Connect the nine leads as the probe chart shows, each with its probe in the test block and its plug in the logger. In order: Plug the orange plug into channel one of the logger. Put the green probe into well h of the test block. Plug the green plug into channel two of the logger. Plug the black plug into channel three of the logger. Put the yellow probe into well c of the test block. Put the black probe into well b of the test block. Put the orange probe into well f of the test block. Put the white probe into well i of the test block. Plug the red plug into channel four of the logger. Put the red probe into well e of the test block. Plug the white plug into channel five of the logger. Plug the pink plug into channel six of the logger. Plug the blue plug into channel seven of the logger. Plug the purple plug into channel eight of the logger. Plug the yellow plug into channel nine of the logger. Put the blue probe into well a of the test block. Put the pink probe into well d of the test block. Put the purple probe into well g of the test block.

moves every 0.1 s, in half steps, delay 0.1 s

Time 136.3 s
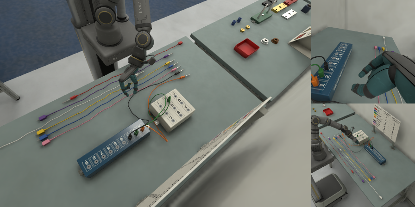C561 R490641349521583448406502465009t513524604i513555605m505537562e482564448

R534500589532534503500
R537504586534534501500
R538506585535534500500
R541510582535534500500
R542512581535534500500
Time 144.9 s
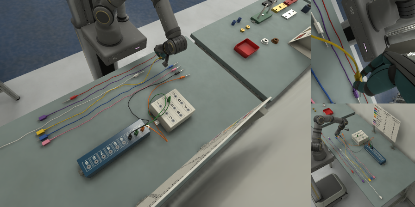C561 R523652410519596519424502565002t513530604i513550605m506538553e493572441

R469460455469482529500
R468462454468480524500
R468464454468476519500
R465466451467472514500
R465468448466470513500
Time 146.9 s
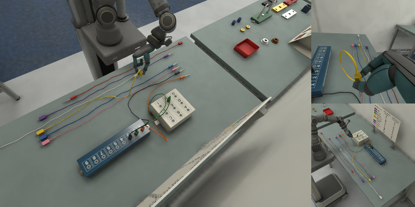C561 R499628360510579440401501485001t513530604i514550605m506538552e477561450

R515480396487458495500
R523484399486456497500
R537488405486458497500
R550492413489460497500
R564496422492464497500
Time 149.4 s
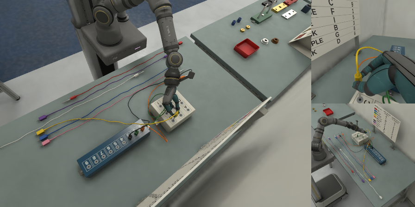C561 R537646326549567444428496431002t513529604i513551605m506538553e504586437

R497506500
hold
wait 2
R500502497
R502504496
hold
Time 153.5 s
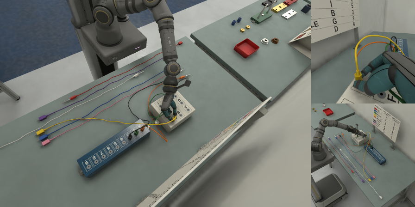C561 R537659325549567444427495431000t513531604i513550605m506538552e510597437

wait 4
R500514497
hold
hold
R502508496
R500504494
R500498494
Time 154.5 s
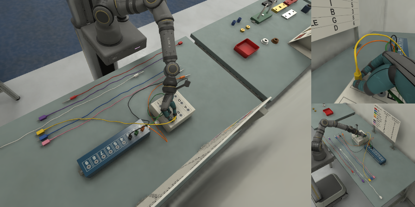C561 R537660326549567444428495431000t514531604i514550605m506538552e510597437

R499494496
R499494496
hold
hold
hold
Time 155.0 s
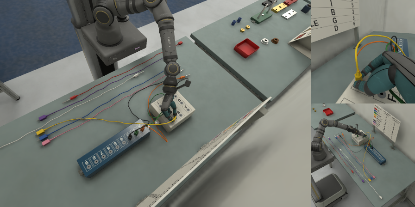C561 R538659325549567444428496431000t512531604i513550605m506538552e510596437

R499494499
R499492499
hold
R499492499
hold
hold
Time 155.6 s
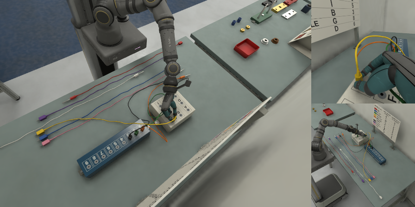C561 R538659325549567444428496431000t512531604i513550605m506538552e510596437

hold
R497504500t505524489i505475488
R497514500
R499518501
R500520500t503521491i505477490
Rt502523489i505476488
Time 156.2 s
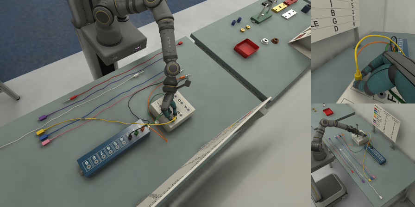C561 R537659326549567444427495431001t514531604i513550605m506538552e510597438

Rt502525489i505475488
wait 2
R501508499
R500506497
Rt500517492i503482492m500500502
Rt499503498i501495498m500499503
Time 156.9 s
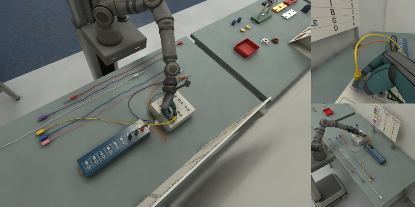C561 R537660326549567444428495431001t515531604i513550605m506538553e510597438

R501506499t498493500i500505500m500499508
R501506499t498492500i499507500m500499505
Rt498492501i499507501
Rt499496501i499503501m500500502
Rt500499500
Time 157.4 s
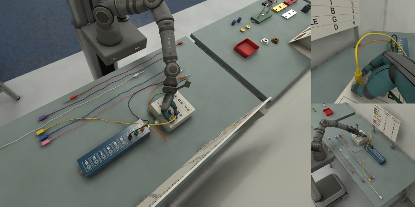C561 R537660325549567444428495431013t513521605i512557606m506536560e510597437

Rt500501500i500499500
R496496504m499500502
R491490508
R485480516
R479472522
R476466527
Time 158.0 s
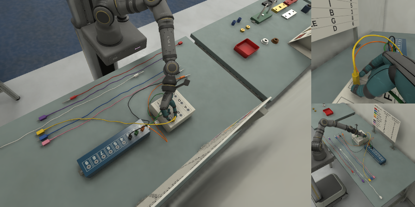C561 R536658328549567444428495431011t513522605i512557606m505536562e510595440

R475464526
R477470522
R482476516
hold
R494492503
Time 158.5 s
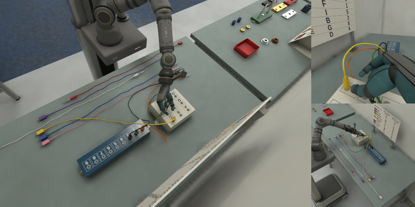C561 R532652332549567444428495431011t513522605i513557606m505536562e508589445

hold
R499498499
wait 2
R494484508504504502500
R489466521508508503500e467450500
R483438540517516506500
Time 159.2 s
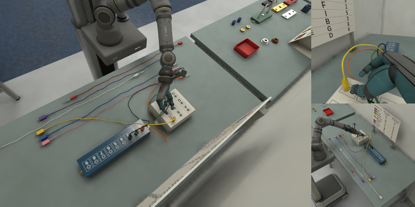C561 R531651333548568444427496432011t513522605i513557606m505536562e506586446

R478424556522522506500
R477436563527530508500
R479460566529534508500
R482484566532536508500
R486494567532538508500
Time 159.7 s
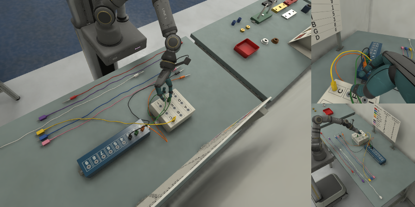C561 R527640344535578448416502446011t513522605i513557606m505536562e494573446

R490498569532540508500
R493498569532540508500
R498502568531540507500
R498504565532538505500
R502508564532538505500
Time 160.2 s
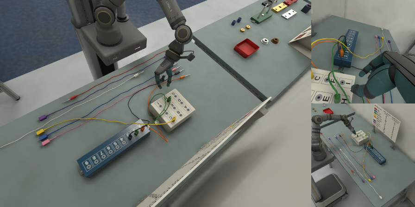C561 R525639358518589459404506471011t513522605i513557606m505536562e494573445

R505510561534538507500
R508508561532540508500
R509508560532540508500
R511508556531540507500
R514510550532538505500
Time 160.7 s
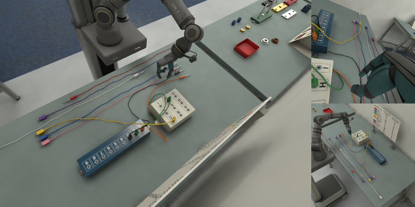C561 R525641372505597476400505499011t513522605i513557606m505536562e498577441

R517512547532538503500
R518512543534536498500
R520518542534534493500
R520522539534532487500
R520528539536530483500
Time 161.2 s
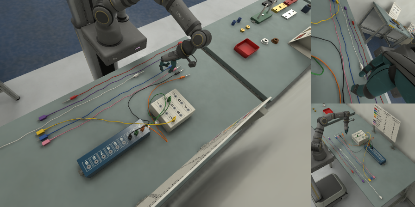C561 R529644382502600498403502525011t513522605i513557606m505536562e501583434

R520530536537530482500
R520536536536530480500
R521540535535530481500
R523544536535530481500
R527548538535530481500
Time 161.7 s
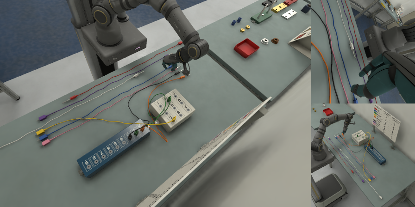C561 R534651391516597520411505546011t513522605i513557606m505536562e501585428

R527552538536530480500
R528554539536530480500
R530554538536530480500
R531556536535530481500
R537562537532530478500
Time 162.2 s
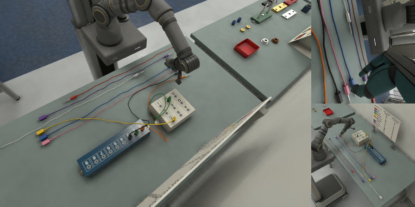C561 R541661399534586538424502564011t513522605i513557606m505536562e501590422

R538568538529530476500
R537562534524526475500
R530550527518520481500
R519532515510514488500
hold
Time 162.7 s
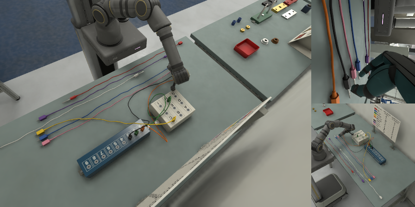C561 R549673406553573543437500577011t513522605i513557606m505536562e502594419

R504510504507502496500
hold
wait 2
R501498501
R501490501
R501482501
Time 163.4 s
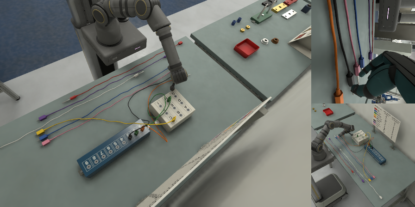C561 R549674406555573541439502579011t513522605i513557606m505536562e502594419

R500478500507500499500
R499482499504508502500
R499490499500518503500
R500502500497524506500
R501510501496524507500
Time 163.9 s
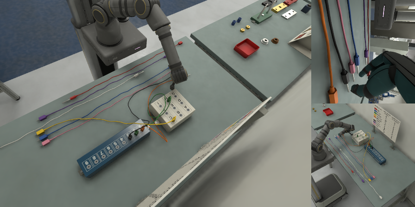C561 R550671407557572540443500582011t513522605i513557606m505536562e501591420

R501518501497516506500
R501520501
R499516501
hold
R499502499
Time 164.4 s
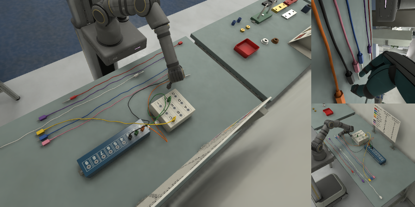C561 R550674407558574533451500587011t513522605i513557606m505536562e501591420

hold
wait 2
R499504501
R497510503
R499520501
R497524500
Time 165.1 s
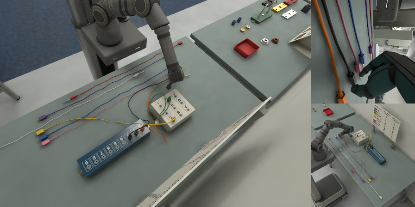C561 R550675407558574533451500587011t513522605i513557606m505536562e501592420

R499520499
hold
R499506499
hold
hold
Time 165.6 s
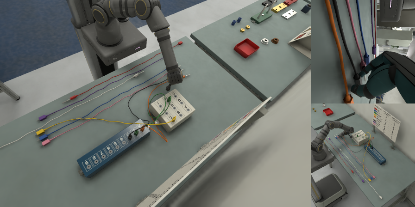C561 R550678407558574534451499587011t512522605i513556606m505536562e502594419

hold
Rt501502499i501496499
Rt501508498i501491498m500500499
Rt502513497i502486496m500500497
R499502499t501514496i502486495
Rt501507498i501492497m500500497
Rt501504499i501496499m500500497
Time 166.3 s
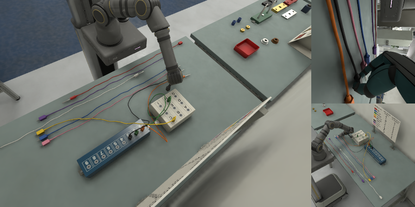C561 R550678407558574533451500587003t512528603i513550604m505536559e502594419

Rt501505499i501495499
Rt501507498i501494498m500500497
Rt501509497i501492497
Rt502511497i502491497m500500498
Rt502512496i502489496m500501498
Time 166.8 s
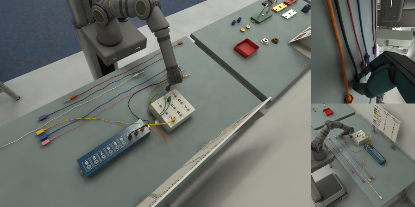C561 R550678407558574533451500587002t512528603i513550604m505536555e502594419

Rt502512496i502488496
R499500499t502513496
R500492500m500501499
R500484500
R500470500t501511496i502489496
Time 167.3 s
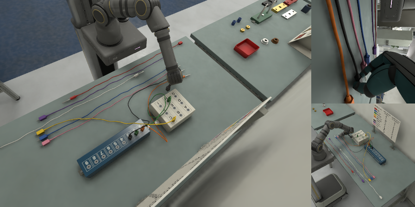C561 R550678407558574533451500587002t513529604i513550604m505538553e502593420

R497460500t500506498i501493498
R496452501t500504499i501495499
R493450501
R496462501
Rt500506498m500499501
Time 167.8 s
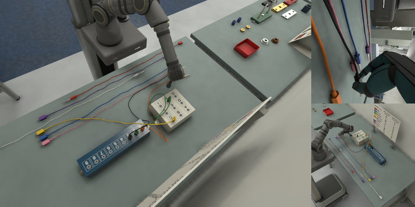C561 R550670407558574533451500587004t513528604i514550605m505538553e499587421

hold
R499498499
hold
hold
R492490497496498504500
R485482495491494511500e501488518
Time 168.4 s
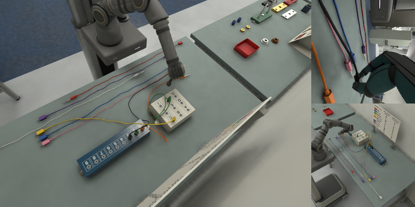C561 R549668407558574533451500587003t513528604i514550605m505537553e499587422

R476468492484488518500
R469458490479482525500
R465454483476478527500
R462454480475476529500t500506499i501493498
R463456477475476529500t500508498i501491497
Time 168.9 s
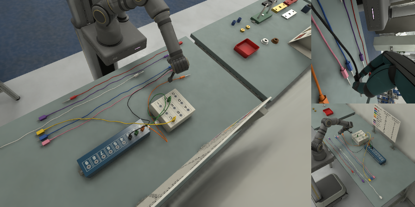C561 R544662405544585529442503581003t513528604i514550605m505537553e498583427

R463456475473478530500t500510497i501490496m500501499
R464458473473478530500t500512496i501489496
R464458473473478530500t501513496i502488496
R463458472475478529500t501515495i502487495
R463458472475478529500
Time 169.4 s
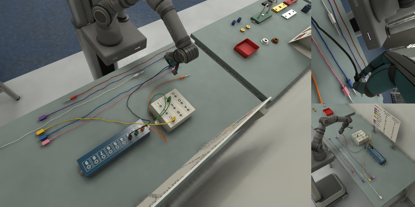C561 R536654400522596517429503571002t513529604i513549605m505538552e498580432

R462458467475478529500i503485495
R462462465474476527500
R460462460472474523500
R459464459470472517500
R456466456468470513500
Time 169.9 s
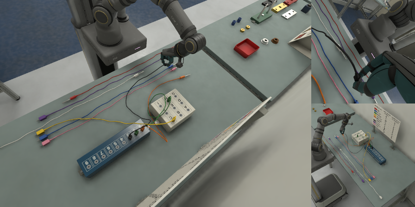C561 R527646393502600501418501557002t513529604i515549605m505538552e498578436

R456468456467470512500
R455468452467470512500
R455466452467470512500
R454468447468470513500
R454470447468470513500
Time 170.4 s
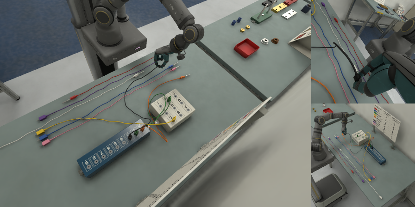C561 R518639383496597478408505538002t512529604i515549605m505538552e493572442

R455472446468470513500t503515495
R457470445469470510500
R461472446469470510500
R464472446469470510500
R467474446469468510500
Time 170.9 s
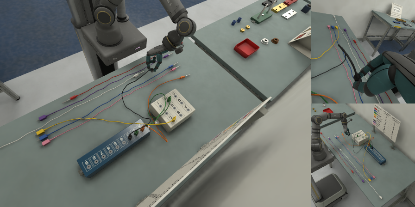C561 R510633371496590456401504517002t513529604i515549606m505538552e488568446

R468474445470466509500
R471472440476464503500
R477472434482462501500
R486470423486458497500
R495472415487456498500
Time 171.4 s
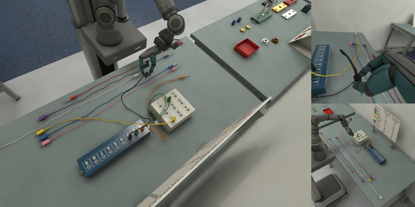C561 R504627359506581441400501492002t513529604i515549606m505538552e481563447

R505472405489456497500
R513472403489456497500t504514495i501485494
R525474403487456495500
R534476411487456495500
R548480420487458495500
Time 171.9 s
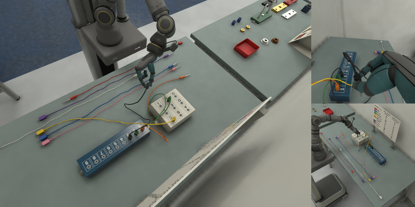C561 R507622340526576440408501462002t515529604i515549605m505538552e480563443

R558484427492460497500
R568488432494464497500
R573490435496466498500
R580494442497468497500
R587496452497468497500
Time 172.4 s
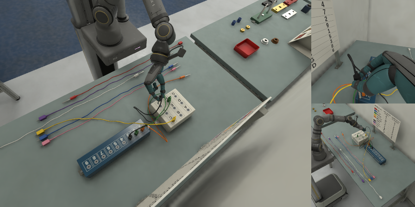C561 R520619326542572445421500439002t516529604i515549605m505538552e484567435

R589500472499468496500
R588506495497468497500
R584522517499472496500t500515495
R578538534497478497500
R567558539499482496500t500510497i500490496
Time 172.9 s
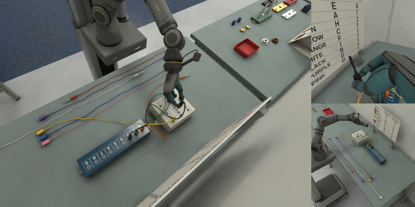C561 R538620324554571455436501424002t515529604i515549605m505538552e488571431

R552572536497484494500t500505498i499494497
R533584529497488491500t500506498
R518588525498492489500i500495498m500500501
R505582520498496489500
R498566515497498491500
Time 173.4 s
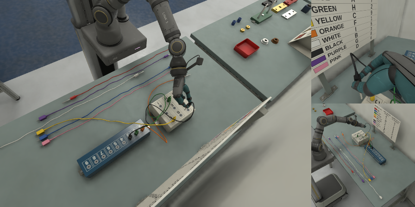C561 R547635330561567459443502418003t515528604i513549605m505538553e497577436

R497542508
hold
hold
hold
hold
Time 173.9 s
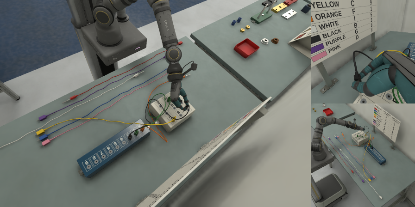C561 R547642332564565458443503418003t515528604i513550605m505538553e500580438

R499506501496508501500t499506498
R498512504489516502500
R498516507484522504500
R498516507481524504500
R498516504484522504500t499507498i501493498
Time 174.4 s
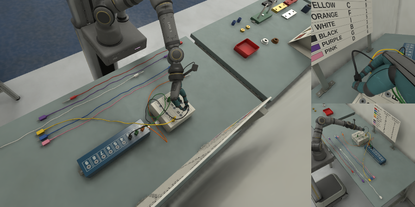C561 R547645333558563448436496424003t514528604i513550605m505538553e506587444

R500516503487516501500t499506498i501494498
R501512501
hold
R499502499499502501500
hold
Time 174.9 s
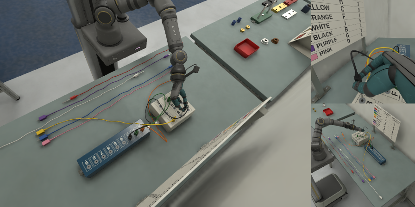C561 R547647333553560441430492429003t513528604i513550605m505538553e510594447

hold
hold
R497502500504500493500
R494504500508500488500
R494502500508500488500
hold
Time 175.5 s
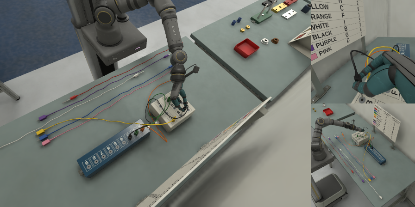C561 R546647333555560442430495429003t513528604i513550605m505538553e509593447

R497500500502500496500
R499500499
hold
hold
hold
R501500499
